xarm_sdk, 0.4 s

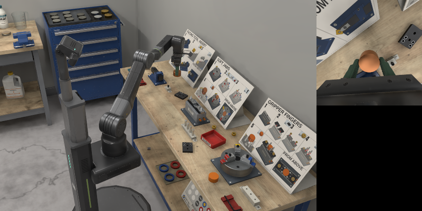R 714 302 1000, 0 0 -100, -64 -77 0, 56. Base. Camera -580 -1442 2168, 45 69 -56, 84 -54 1
arm.set_servo_cartesian([713.7, 301.7, 999.8, 179.8, -0.1, -39.5])
arm.set_gripper_position(429)
base.move(0.0, 0.0, 0.0)

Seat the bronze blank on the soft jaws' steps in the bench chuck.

arm.set_servo_cartesian([701.9, 260.8, 1055.8, 180.0, 0.0, -46.7])
arm.set_gripper_position(351)
